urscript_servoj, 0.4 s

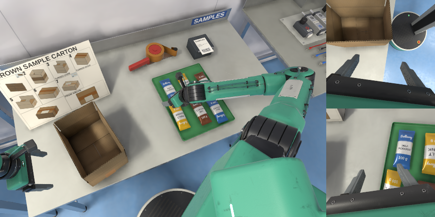R joints -20 70 -12 125 27 -54 61, 442 -426 121, 53 -4 -85, -17 -98 -5, 77. L joints 72 40 -73 98 97 -89 -65, 564 135 300, -20 -31 -93, -85 53 0, 100. Torso joints 782. Base. Camera 211 74 1051, 22 -41 -88, -81 -58 7
servoj([-0.3574, 1.2159, -0.2169, 2.1844, 0.4690, -0.9430, 1.0600]) # right
rq_move(77) # right
servoj([1.2645, 0.6977, -1.2695, 1.7132, 1.6996, -1.5458, -1.1404]) # left
rq_move(24) # left
set_torso([0.782])
set_base([0.000, 0.000, 0.0000])

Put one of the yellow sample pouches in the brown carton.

servoj([-0.2037, 1.2491, -0.2372, 2.1218, 0.9472, -1.2917, 1.1073]) # right
servoj([1.2647, 0.6979, -1.2697, 1.7153, 1.6992, -1.5455, -1.1387]) # left
set_base([0.000, 0.000, 0.0003])
